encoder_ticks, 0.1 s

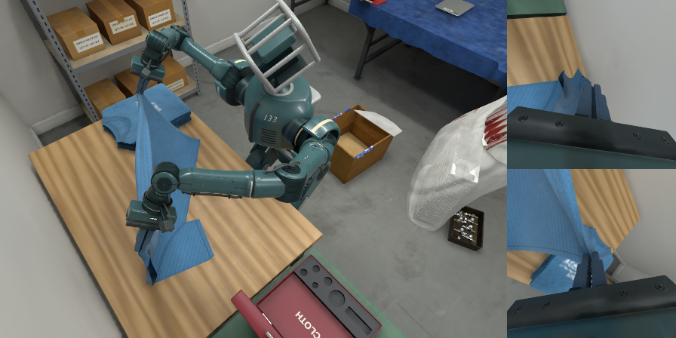R joints 142 75 -100 121 -88 108 -21, 381 -372 1102, 45 -24 -86, 76 -41 51, 4. L joints 118 22 -103 61 -95 75 -78, 682 180 1101, 62 9 -78, 72 -48 51, 4. Torso joints 289. Base. Camera 683 623 1871, -39 -46 -80, -76 65 0
3659,2902,908,3425,1047,3272,1807,4,3390,2298,880,2739,970,2896,1164,4,289,0,0,2048

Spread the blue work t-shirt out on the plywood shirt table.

3654,2908,910,3431,1043,3271,1806,1,3387,2300,882,2744,965,2896,1169,0,315,0,0,2048
